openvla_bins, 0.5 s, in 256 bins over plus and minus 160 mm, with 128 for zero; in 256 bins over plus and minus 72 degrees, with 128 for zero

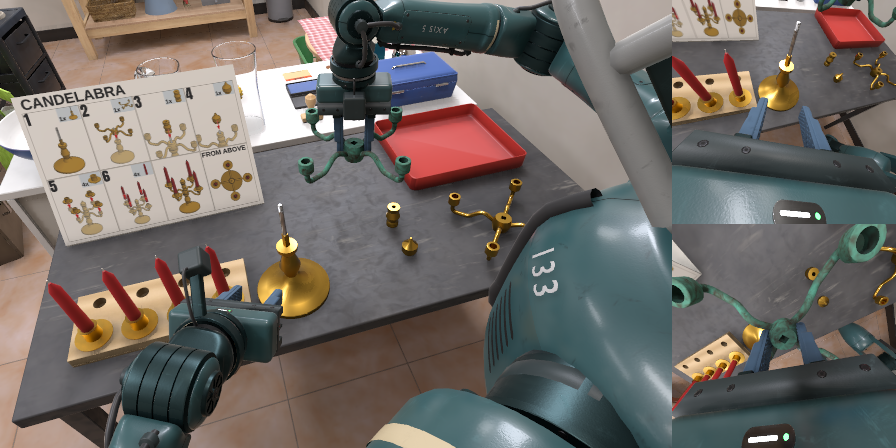R 30 -130 697, 3 71 71, 100 0 -4, 35. L -105 96 541, 13 -17 98, 99 8 -12, 44. Base. Camera 635, -3 -70 -71

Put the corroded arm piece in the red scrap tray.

175 102 172 128 124 124 0 128 128 128 128 128 128 103 128 128 128
